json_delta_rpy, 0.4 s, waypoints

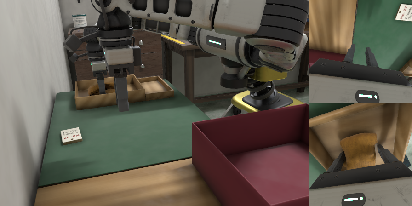R 466 -211 23, 0 0 -100, -9 -100 0, 96. L 482 253 143, 0 0 -100, -10 -99 0, 32. Base. Camera 586 796 350, -29 -89 -36, -94 33 -5

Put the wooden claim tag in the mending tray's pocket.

{"right": {"position": {"x": 2.9, "y": 7.6, "z": 42.2}, "rotation": {"roll": -0.1, "pitch": -0.6, "yaw": 0.0}}}
